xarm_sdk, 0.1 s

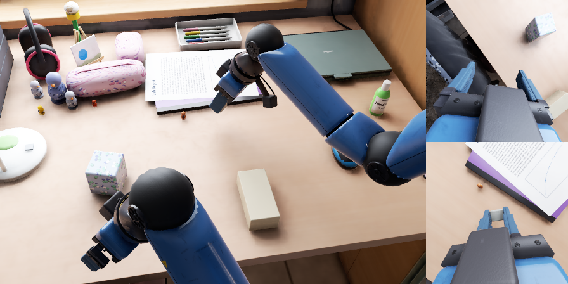R 650 -320 829, 42 1 -91, 1 -100 -1, 29. L 552 122 912, 50 0 -87, 0 -100 0, 94. Camera 232 330 1512, 38 -57 -73, -82 -58 2
right.set_servo_cartesian([649.9, -320.1, 828.9, -179.6, -25.0, 0.4])
right.set_gripper_position(260)
left.set_servo_cartesian([552.0, 122.2, 912.0, -179.9, -30.1, -0.2])
left.set_gripper_position(850)

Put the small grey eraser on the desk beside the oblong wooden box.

right.set_servo_cartesian([647.8, -319.5, 831.4, -179.9, -25.1, 1.1])
right.set_gripper_position(10)
left.set_servo_cartesian([551.9, 122.2, 912.0, -179.9, -30.1, -0.2])
